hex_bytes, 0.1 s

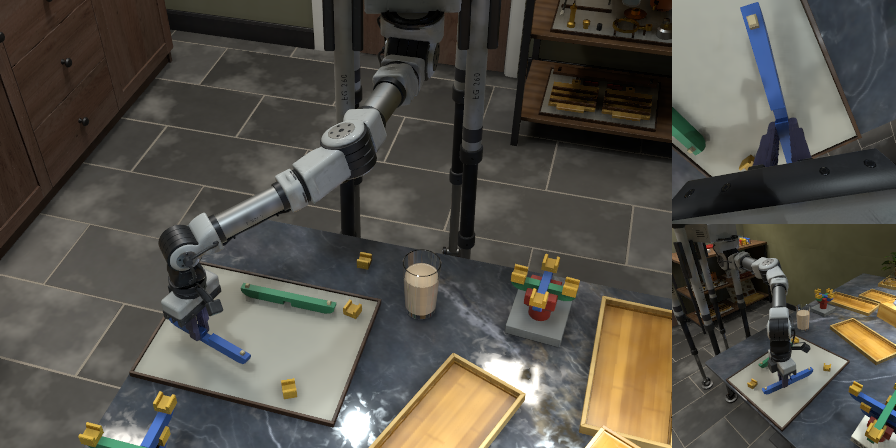R -321 1293 1115, 0 100 0, -58 0 -81, 15. Base. Camera 1358, -3 68 74, 100 4 0

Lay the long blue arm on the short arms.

8157F07968007FF839ED9800800800
